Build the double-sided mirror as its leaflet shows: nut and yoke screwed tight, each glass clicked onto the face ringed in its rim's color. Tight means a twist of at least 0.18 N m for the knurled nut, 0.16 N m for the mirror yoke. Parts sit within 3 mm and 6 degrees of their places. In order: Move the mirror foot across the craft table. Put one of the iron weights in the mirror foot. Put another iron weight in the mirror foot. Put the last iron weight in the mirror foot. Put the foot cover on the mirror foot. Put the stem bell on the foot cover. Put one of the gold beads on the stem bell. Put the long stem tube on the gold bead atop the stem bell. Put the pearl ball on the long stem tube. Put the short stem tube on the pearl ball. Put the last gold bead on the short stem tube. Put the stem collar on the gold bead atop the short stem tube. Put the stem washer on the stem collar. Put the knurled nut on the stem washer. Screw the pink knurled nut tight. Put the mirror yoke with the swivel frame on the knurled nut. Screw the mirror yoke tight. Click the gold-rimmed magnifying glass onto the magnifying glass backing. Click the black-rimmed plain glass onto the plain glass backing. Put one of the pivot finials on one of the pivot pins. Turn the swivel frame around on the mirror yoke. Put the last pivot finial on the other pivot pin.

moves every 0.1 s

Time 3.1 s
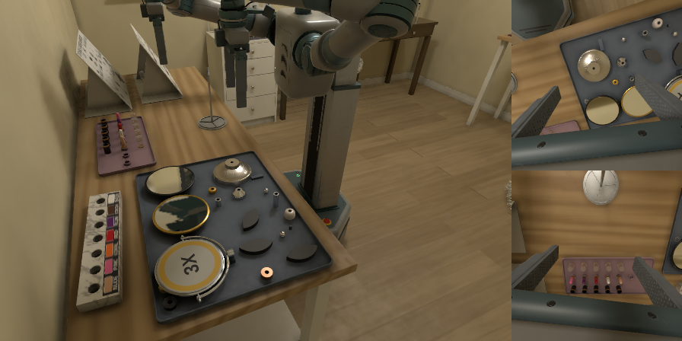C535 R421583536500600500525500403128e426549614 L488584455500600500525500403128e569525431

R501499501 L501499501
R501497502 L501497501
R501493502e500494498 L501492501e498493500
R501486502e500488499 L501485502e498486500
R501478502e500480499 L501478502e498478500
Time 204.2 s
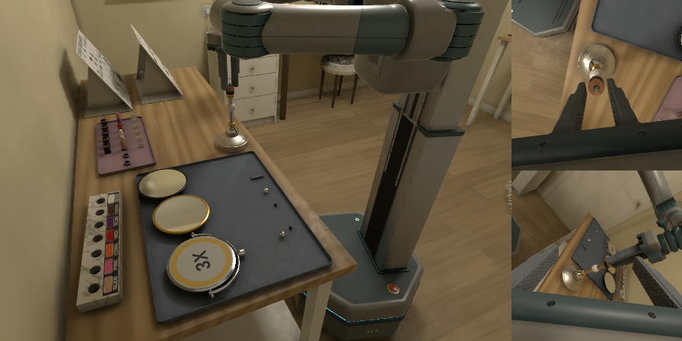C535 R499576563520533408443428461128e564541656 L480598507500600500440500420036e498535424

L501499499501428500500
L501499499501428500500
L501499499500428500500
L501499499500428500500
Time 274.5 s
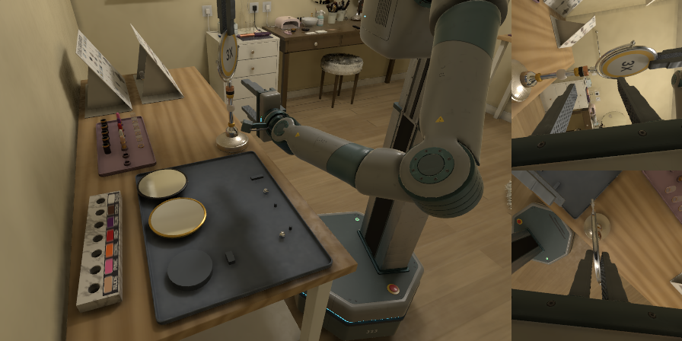C535 R480556507500600500420500560014e496481590 L493591476459500591500400500070e573573350

R501499500500571500500
R501499501500571500500e504484496
R501499500500572500500
R501498501500572500500
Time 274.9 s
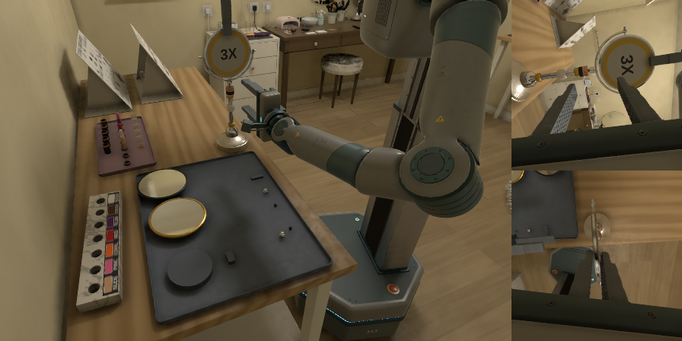C535 R480556507500600500492500600014e498476589 L493591476459500591500400500070e573573350

R501498500500572500500e505483494
R501499501500573500500
R501499501500574500500
R501499501500575500500e506481492
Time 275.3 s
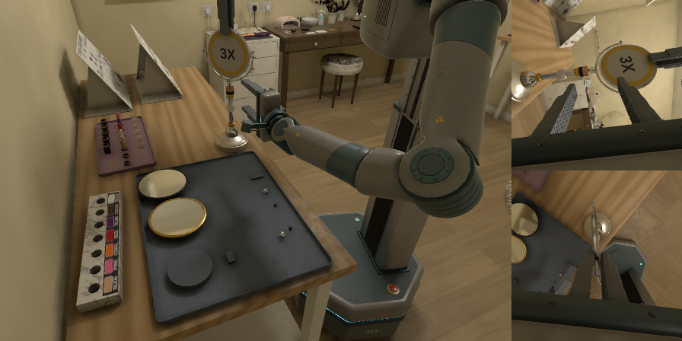C535 R480556507500600499570501571014e500470588 L493591476459500591500400500070e573573350

R502499501500574500500
R501499501500555500500
R501499501500531500500
R501499501
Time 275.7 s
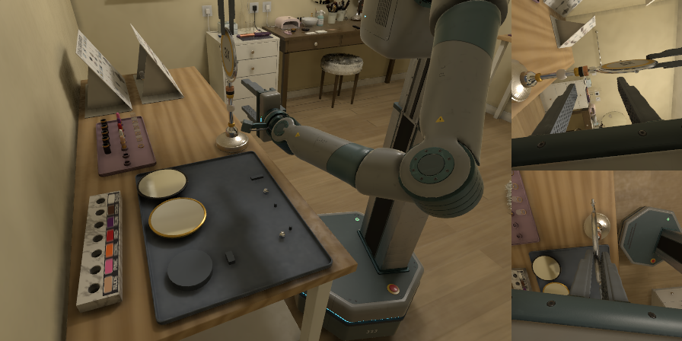C535 R480556507500600500599500510014e502464586 L493591476459500591500400500070e573573350

R501499501500503500500
hold
hold
R501499501500475500540 L507499488
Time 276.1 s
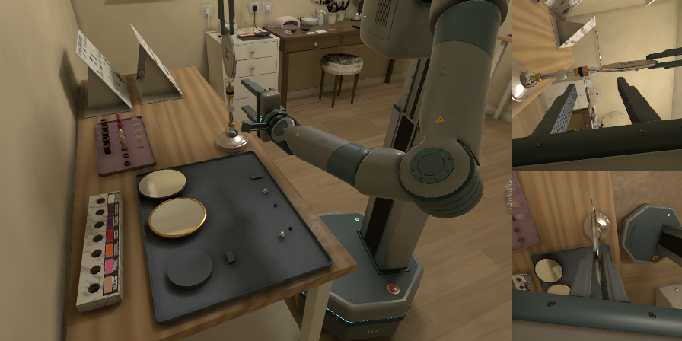C535 R480556507500600500600500508015e502464586 L493591476459500591500400500070e573573350

R501500501500450500540 L513499474
R501500501500431500540e492520505 L518501457
R502500501500426500540 L519504449
R502500500500426501540 L507514447499496500500
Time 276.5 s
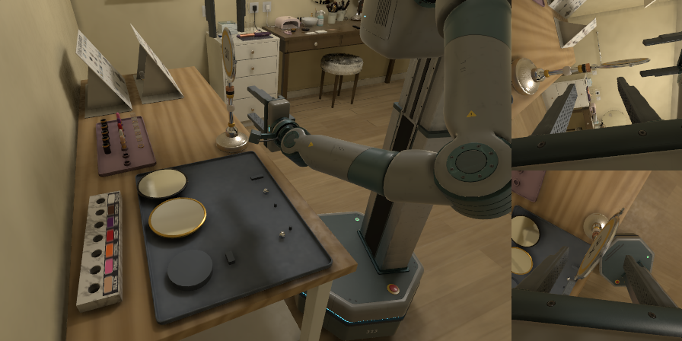C535 R480556507500600500566500575108e500470587 L499592462458500591500400500070e582567343

R501500501500428501533 L494524449498491499497
R501500501500433500500e494516503 L482529455497483498507e529507499
R500499502500438500500 L477529459496476497500e536517505
R501499501499443500500 L478527463495471497497e546529514
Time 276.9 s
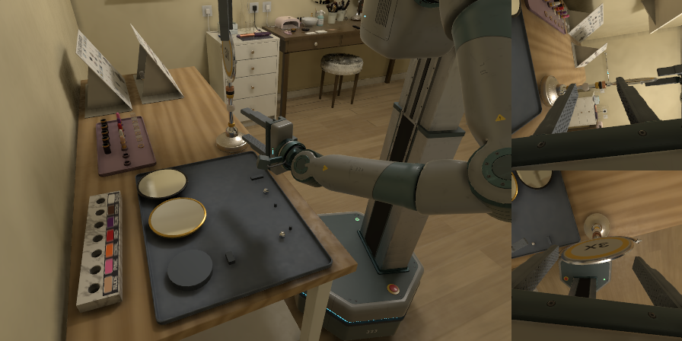C535 R480557507500600500493500600128e498475589 L493601446441504581497400503066e593567341

R502499501499446500500 L481525466495470496500e555543526
R502499501499448501500 L484523468495470495500
R501499501500448501500 L485522468495469494497
R501500502500444501500 L484523465495466494500
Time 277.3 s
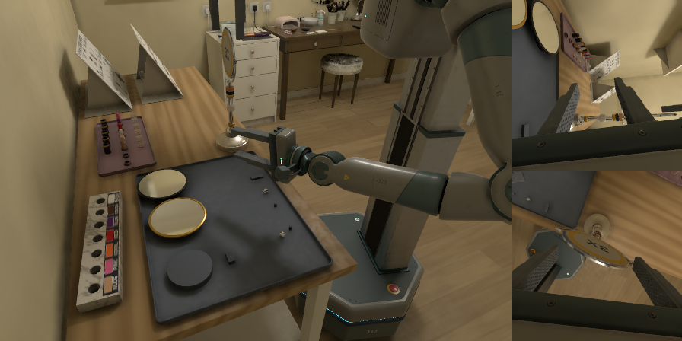C535 R480556507500600499435500576128e497479590 L487609435418512556490401507061e611582352

R501500501500439500500e496512500 L484525461496463493500e558574595
R501500502500434500500 L484529456497460492500e545570607
R501499501500431500500 L484531453498458491500e527561613
R500499501500430501500 L481536452499458491500e507552612
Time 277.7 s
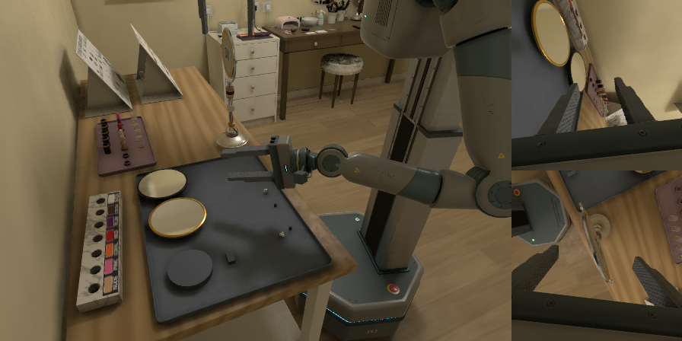C535 R480556507500600500400500509128e496483590 L481619420404522515478402503061e627605383

R500500501500429501500 L478540455499459491500e488544612
R500500501500429500500 L477541465500469493500e477532592
R501500501500428500500 L477538478500481496500e474520562
R501499500500428500500 L479532488
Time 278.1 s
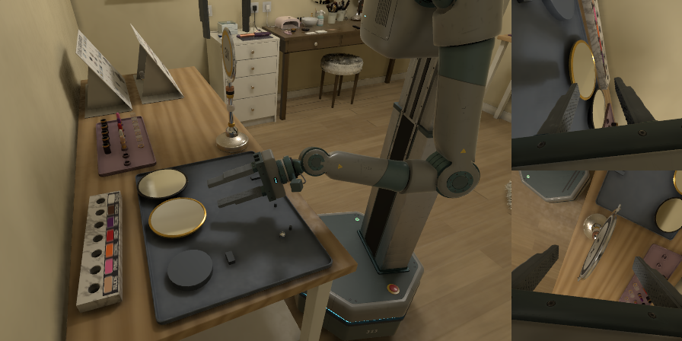C535 R480557507500600499427500431128e494488591 L473633409406529484471404496061e623616413

R502499499500428501500 L482526494
R502499499500429501500e497512499 L487518497
R502499500500429501500 L493510499
R501499501500429500500
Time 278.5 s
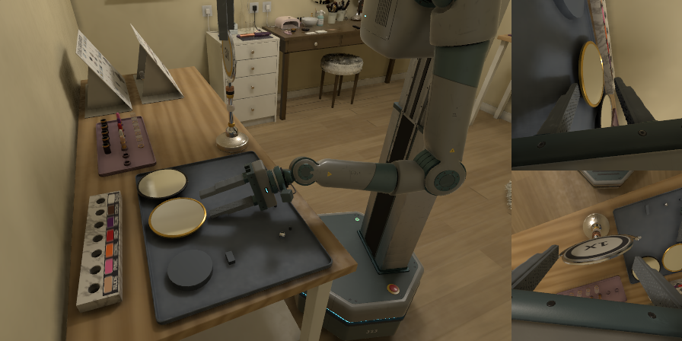C535 R480557507500600499504499400128e494492591 L469639408406529483472404495061e617618417

R501499500500428500500e497510497
R501499500500428500500
R502499499500428501500
R502500500500436501460
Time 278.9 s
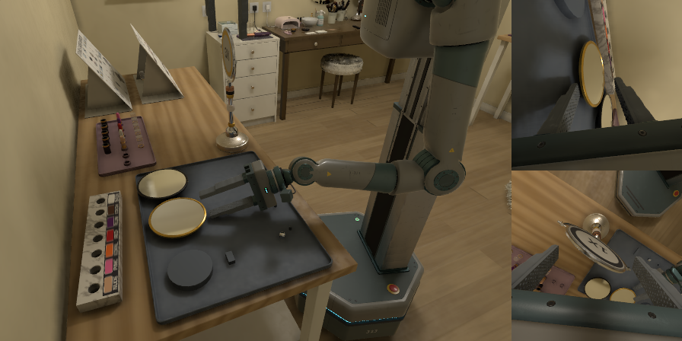C535 R480557507500600499577499437127e493496591 L469639408406529483471404495061e617618417

R501499500500457501460
R501500500500479500460
R501499500500493500460
R501499500500499500460
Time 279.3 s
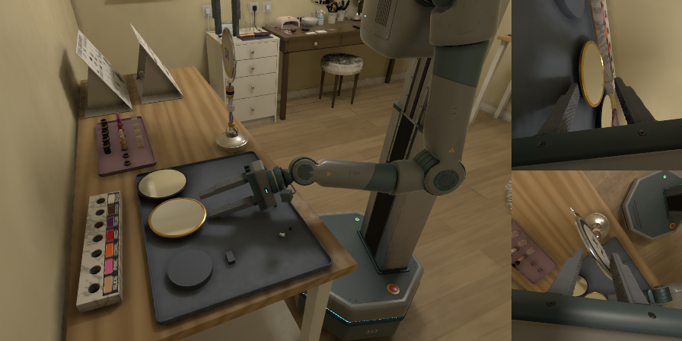C535 R480557507501600499592499461034e492498591 L469639408406529483471404495061e617618417

R501499500500500501467
hold
hold
R502499500500507500500e500497498
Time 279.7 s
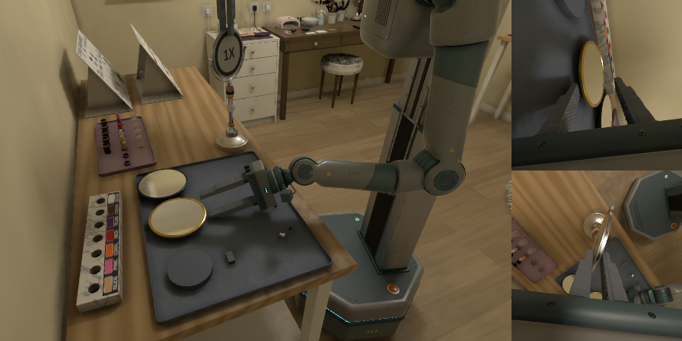C535 R480557507500600499592500460014e492498591 L469639408406529483471404495061e617618417

R502499500500528500500
R501499500500550499500
R501499501500565499500e502490501
R501499501500571499500
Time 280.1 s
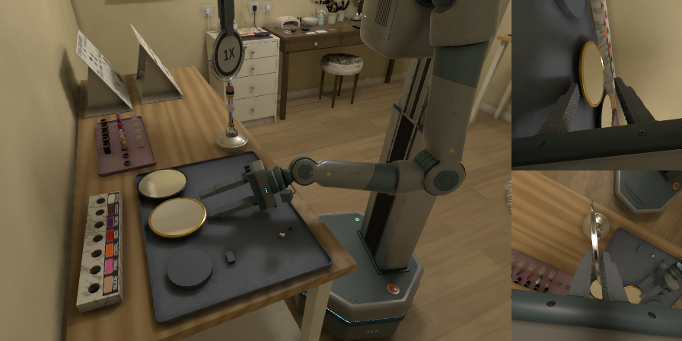C535 R480557507500600499556499417015e493496591 L469639408406529483471404495061e617618417

R502499501500572500500
R502499500500572500500e502489499
R502499500500572500500
R501499500500572499500
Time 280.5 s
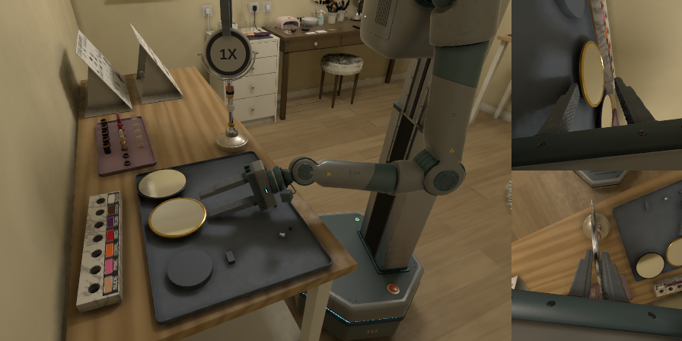C535 R480557507500600500475500403015e494491591 L469639408406529483471404495061e617618417

R501499500500572499500e502489499
R501499500500572500500
R501499500500572500500
R501499500500571500500
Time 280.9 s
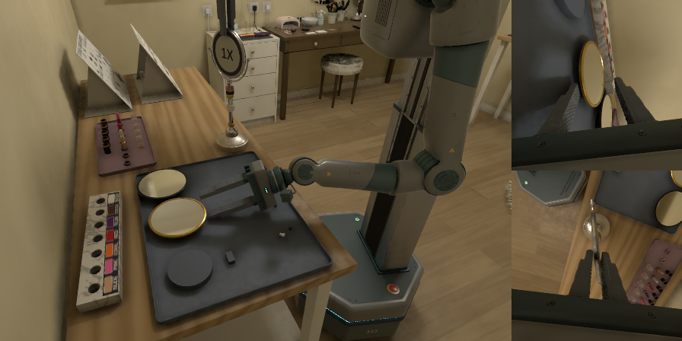C535 R480557507500600500411500455015e494488591 L469639408406529483471404495061e617618417

R501499500500571500500e503487499
R501499500500572500500
R502499500500572500500
R502499500500572500500
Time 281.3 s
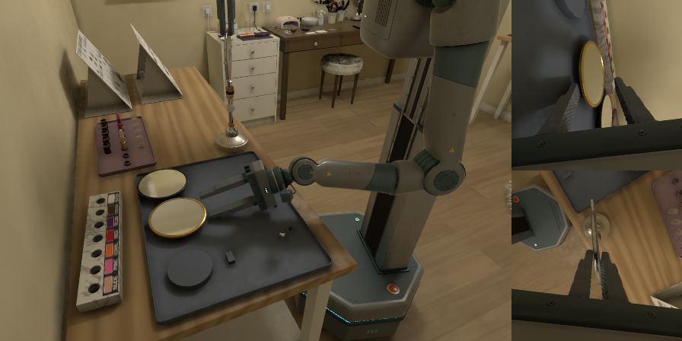C535 R480557507500600500407500537015e496483590 L469639408406529483471404495061e617618417

R502499500500572500500e503487497
R501499500500572500500
R501499500500572500500e504484497
R501499500500572500500
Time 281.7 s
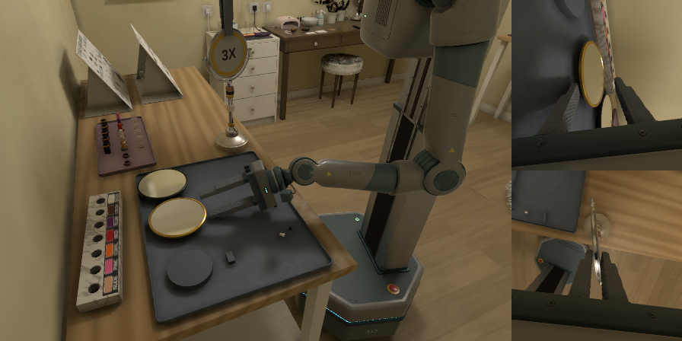C535 R480557507500600500467500594015e497479590 L469639408406529483471404495061e617618417

R501499500500572500500
R501499500500572500500e505484496
R501499500500572500500
R501499500500573500500
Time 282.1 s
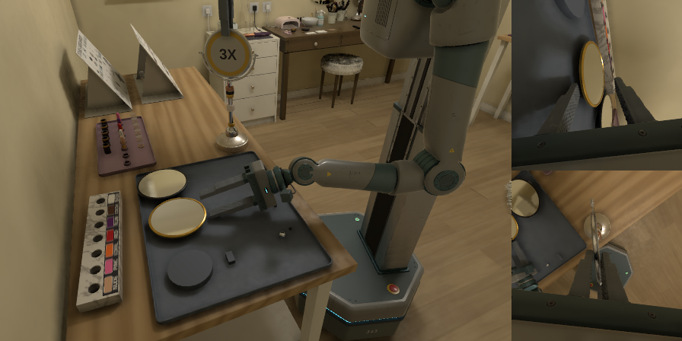C535 R480557507500600500549500587015e498473588 L469639408406529483471404495061e617618417

R501498500500574500500e506481494
R501498500500575500500
R501498500500570500500
R501499500500548500500
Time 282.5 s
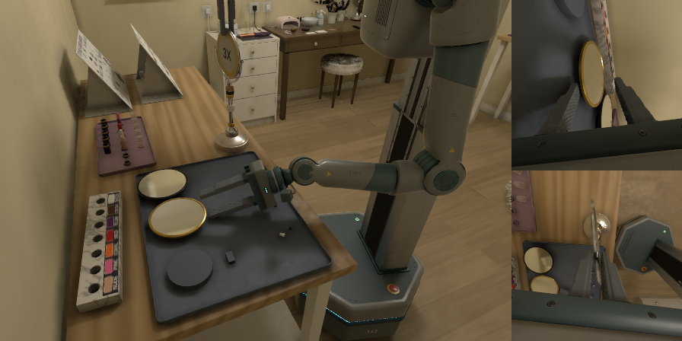C535 R480557507500600500598500521014e501467586 L469639408406529483471404495061e617618417

R501499500500525500500
hold
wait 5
L501499499
hold
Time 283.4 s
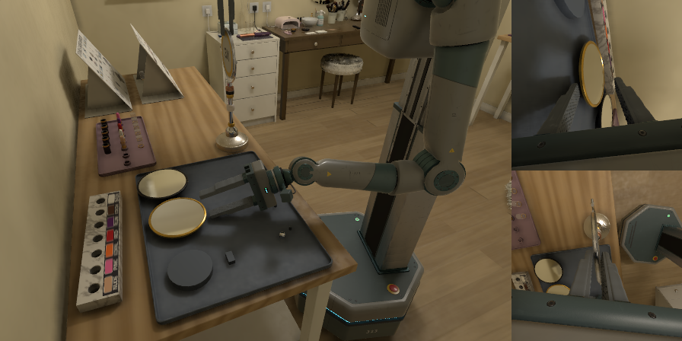C535 R480557507500600500600500508014e501465586 L469639408406529483471404495061e617618417

hold
hold
R502500501500476500540
R502500501500453500540e495513504
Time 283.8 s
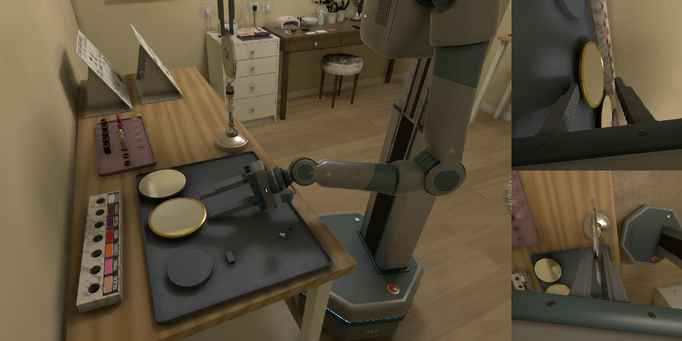C535 R480557507500600500599500513019e501466586 L469639408406529483471404495061e617618417

R502500501500435500540 L500499500
R501499500500430500540
R501499500500429501540
R501499499500428501539e494517504
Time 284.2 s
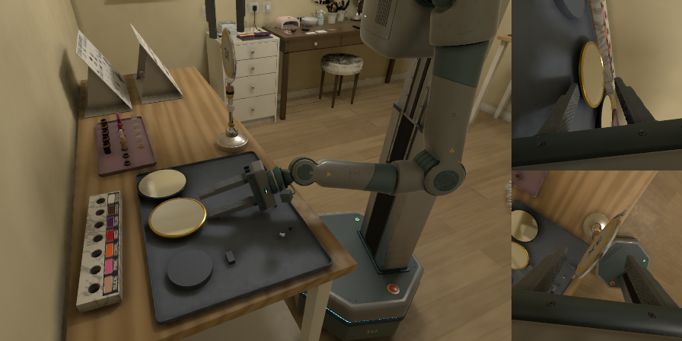C535 R480557507500600500560500580100e499472588 L468639408406529483471404495061e617618417

R501499499499428501500
R501500500500429500500
R501499500500429500500e495516503
R501500501500429500500
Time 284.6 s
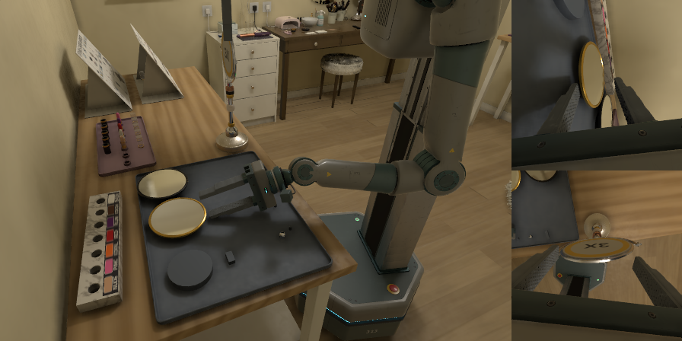C535 R480557507500600500480500598128e497478589 L468639408406529483471404495061e617618417

R501499500500429500500
R502500500500429500500e496514502
R501499500500429501500
R501499500500428501460
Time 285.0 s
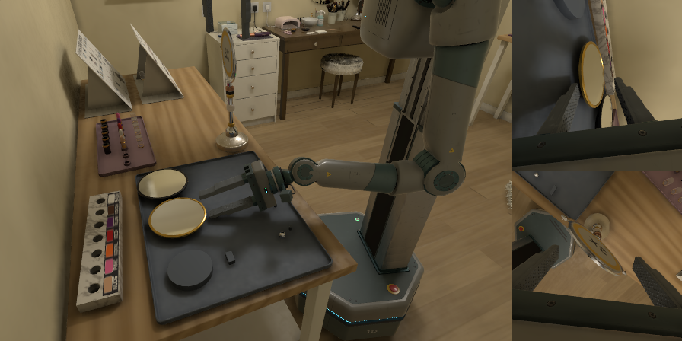C535 R480557507500600500413500550128e496482590 L468639408406529483471404495061e617618417

R501499500500428500460
R501499500500432500460e497512502
R501500500500453500460
R501499500500475500460
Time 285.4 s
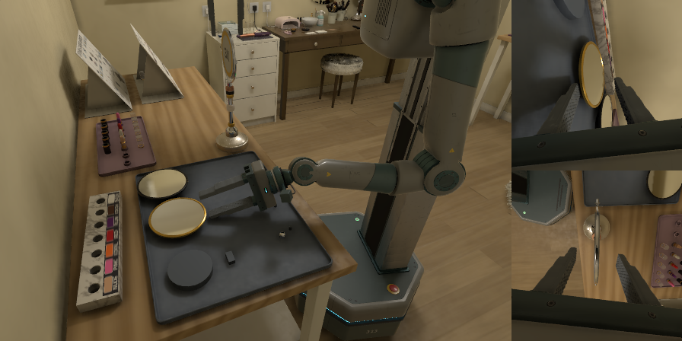C535 R480557507500600500403500475054e495486591 L468639408406529483471404495061e617618417

R502499500500492500460
R501499500500498500460
R501499500500500500486
hold
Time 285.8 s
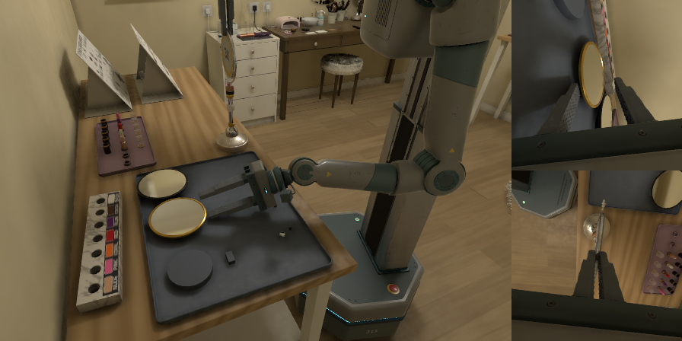C535 R480557507500600500405500468007e495486590 L468639408406529483471404495061e617618417

hold
L501499500
R502501500
R502503501500503500500
R502503501500519500500
R501503500500537500500
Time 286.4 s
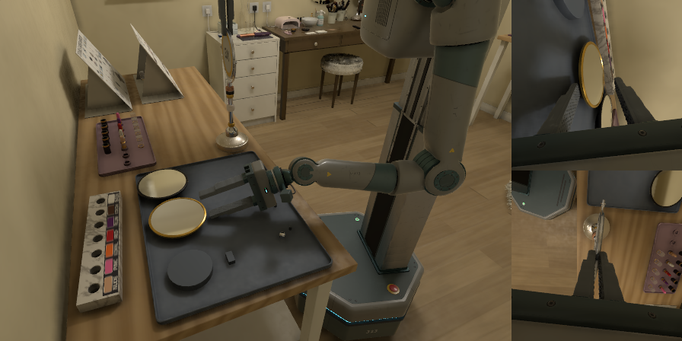C535 R480557507500600500404500473007e495486591 L468639408406529483471404495061e617618417

R501503500500551500500
R501503500500557499500e501494498
R501503500500558499500
R502503500500558500500
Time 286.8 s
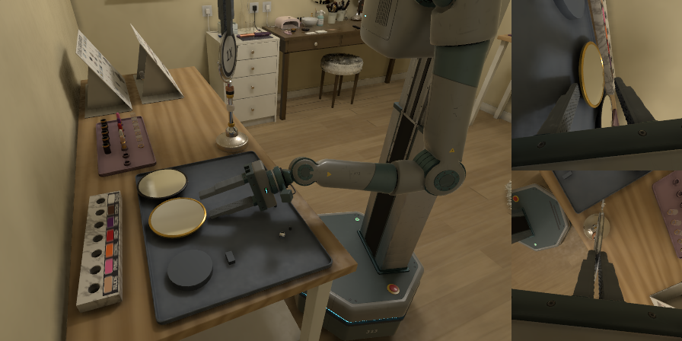C535 R480557507500600499406500535007e495484590 L469639408406529483471404495061e617618417

R502503500500558500500e502491498
R502503500500558500500
R502503500500559499500
R502503500500559499500e503488497
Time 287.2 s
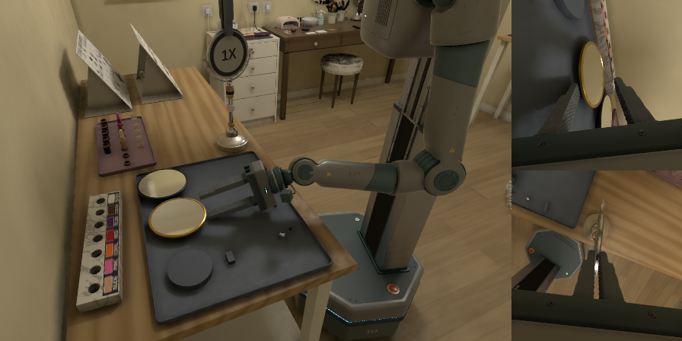C535 R480557507500600499448500585007e496480590 L468639408406529483471404495061e617618417

R501503500500560499500
R501503501500560499500
R502503501501560499500
R502503501501559499500
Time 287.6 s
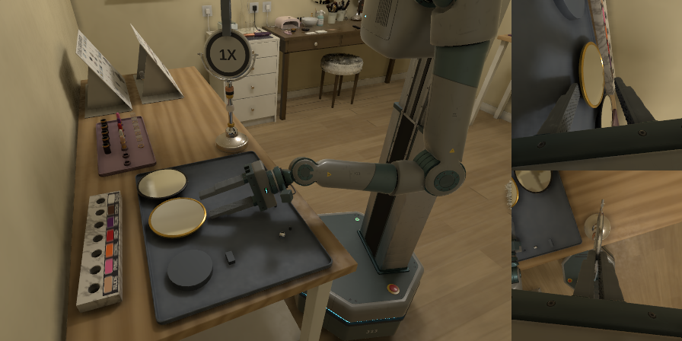C535 R480557507499600499514501599007e498476589 L468639408406529483471404495061e617618417

R502503501501559499500
R502503501500559499500e503488495
R502503501500559499500
R502503501500556499500
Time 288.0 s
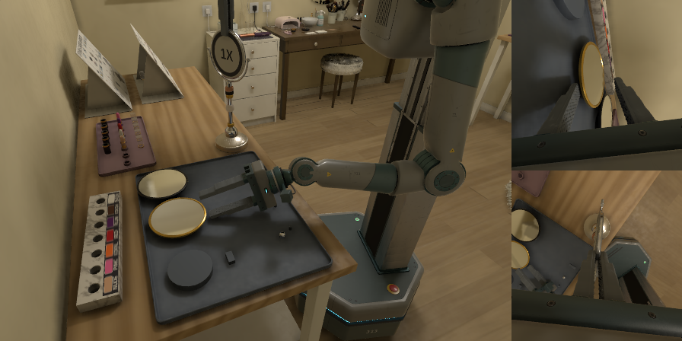C535 R480557507499600500573501568007e499471588 L468639408406529483471404495061e617618417

R502503501500541499500
hold
hold
hold
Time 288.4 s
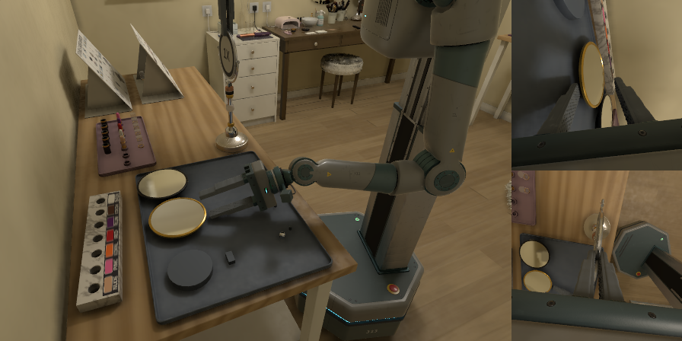C535 R480557507499600500592501539008e500469587 L468639408406529483471404495061e617618417

hold
R501499500500500500500
hold
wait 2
R501499500500501500540
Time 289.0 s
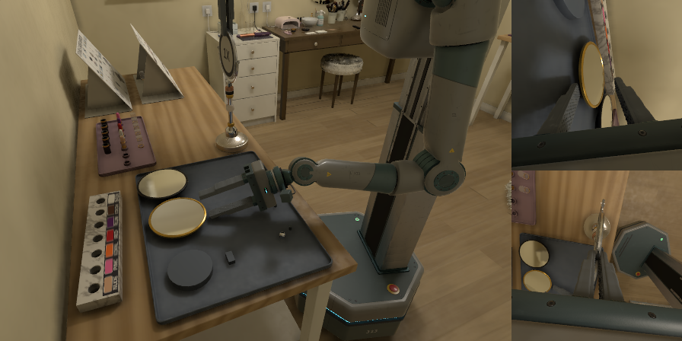C535 R480557507499600500592501540007e500469587 L468639408406529483471404495061e617618417

R501499500500501500540
R501499500500501500531
hold
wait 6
R502500500500501500500
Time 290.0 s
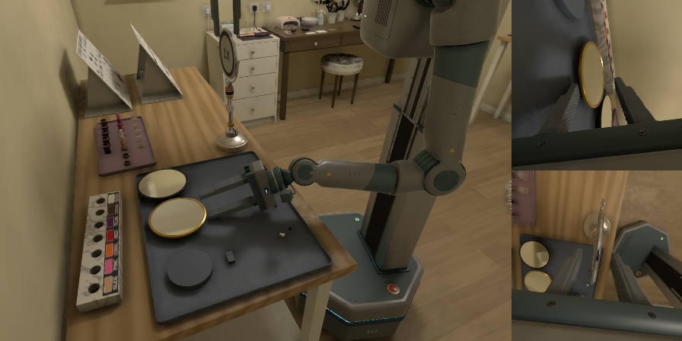C535 R480557507500600500592501539050e500469587 L468639408406529483471404495061e617618417

hold
hold
R502499500500501500500
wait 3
L500500500
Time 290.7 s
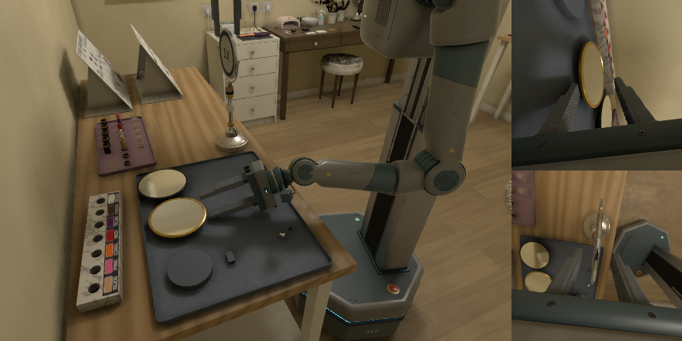C535 R480557507500600500593500538050e500469587 L468639408406529483471404495061e617618417

L499501501
L497502501
L495502501
L494501500
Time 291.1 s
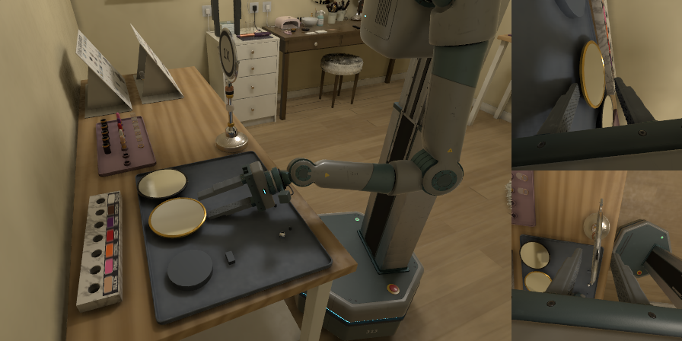C535 R480557507500600500593500538050e500469587 L467640408406529483471404495061e616618417

L493500499
L494500499
L494500499
L494499499
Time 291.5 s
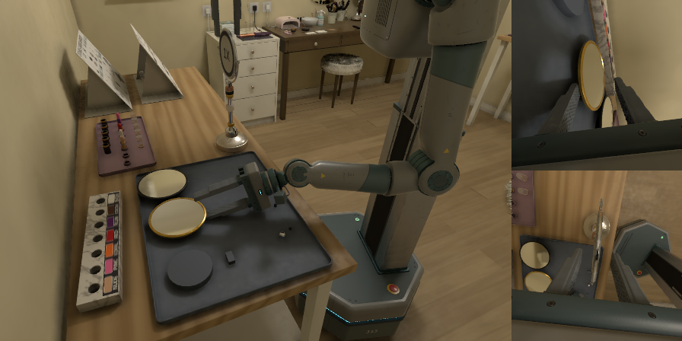C535 R480557507500600500593500538050e500469587 L465640407406529483471404495061e614618417

hold
hold
L500499500
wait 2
R501492501500500500509 L500499500500500500460
